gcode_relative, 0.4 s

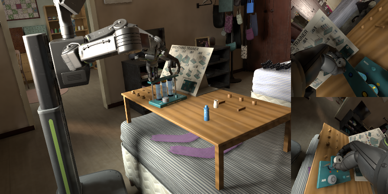R 443 -100 374, -1 -2 -100, 20 98 -2, 25, tips 14 23 105, 18 58 106, 4 63 105, -11 56 103, -23 60 92. L 603 -43 373, 0 -1 -100, -99 -16 1, 25, tips 12 -22 105, 21 -58 105, 5 -59 105, -9 -33 55, -18 -32 50. Base. Camera 107 -1346 698, 22 92 -31, 96 -26 -10

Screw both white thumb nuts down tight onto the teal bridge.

T1 G91 G1 X0.0 Y0.4 Z0.0 A0.3 B-0.1 C1.0 S7.9
T1 M100 (thumb) 0.3 10.3 -3.5
T1 M100 (index) -0.7 -4.9 -0.9
T1 M100 (middle) 0.8 -2.5 -0.3
T1 M100 (ring) 0.0 -0.5 0.0
T1 M100 (little) 0.0 -3.3 0.0
T2 G91 G1 X-0.3 Y0.2 Z0.5 A0.3 B-0.2 C1.0 S7.3
T2 M100 (thumb) 1.0 -11.1 -3.1
T2 M100 (index) -1.6 4.5 -0.8
T2 M100 (middle) -0.1 2.8 -1.3
T2 M100 (ring) 0.1 0.0 -2.1
T2 M100 (little) 0.7 -0.4 -2.2
